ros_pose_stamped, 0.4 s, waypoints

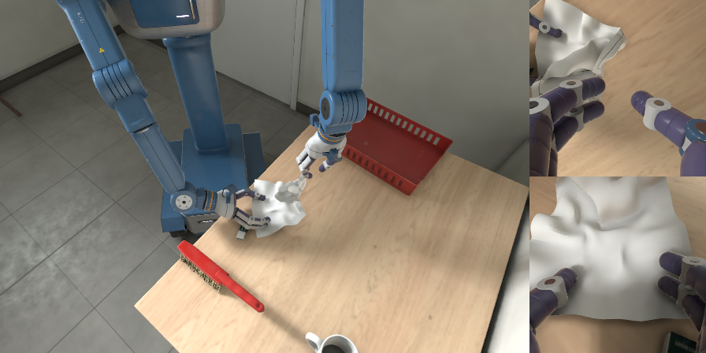R 526 192 16, 6 92 -40, 99 -2 11, 72, tips 0 -45 146, 12 44 147, -12 44 147. L 526 337 184, -14 -8 -99, -15 99 -6, 22, tips 0 20 145, 12 -19 147, -12 -19 147. Camera 997 153 799, -60 6 -80, 13 99 -2
right_pose: {position: {x: 0.5263, y: 0.1924, z: 0.0164}, orientation: {x: -0.576, y: -0.605, z: -0.422, w: 0.351}}
right_gripper: {position: 0.0719}
right_thumb: {thumb_x: 0.0000, thumb_y: -0.0451, thumb_z: 0.1456}
right_index: {index_x: 0.0115, index_y: 0.0438, index_z: 0.1469}
right_middle: {middle_x: -0.0115, middle_y: 0.0441, middle_z: 0.1467}
left_pose: {position: {x: 0.5260, y: 0.3365, z: 0.1841}, orientation: {x: 0.073, y: -0.994, z: 0.033, w: 0.072}}
left_gripper: {position: 0.0224}
left_thumb: {thumb_x: 0.0000, thumb_y: 0.0204, thumb_z: 0.1452}
left_index: {index_x: 0.0115, index_y: -0.0189, index_z: 0.1467}
left_middle: {middle_x: -0.0115, middle_y: -0.0193, middle_z: 0.1465}

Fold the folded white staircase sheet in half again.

right_pose: {position: {x: 0.5255, y: 0.1919, z: 0.0127}, orientation: {x: -0.579, y: -0.605, z: -0.418, w: 0.352}}
right_gripper: {position: 0.0711}
right_thumb: {thumb_x: 0.0000, thumb_y: -0.0442, thumb_z: 0.1456}
right_index: {index_x: 0.0115, index_y: 0.0442, index_z: 0.1469}
right_middle: {middle_x: -0.0115, middle_y: 0.0435, middle_z: 0.1472}
left_pose: {position: {x: 0.5315, y: 0.3457, z: 0.1817}, orientation: {x: 0.155, y: -0.984, z: 0.036, w: 0.083}}
left_gripper: {position: 0.0226}
left_thumb: {thumb_x: 0.0000, thumb_y: 0.0213, thumb_z: 0.1455}
left_index: {index_x: 0.0115, index_y: -0.0193, index_z: 0.1468}
left_middle: {middle_x: -0.0115, middle_y: -0.0192, middle_z: 0.1467}
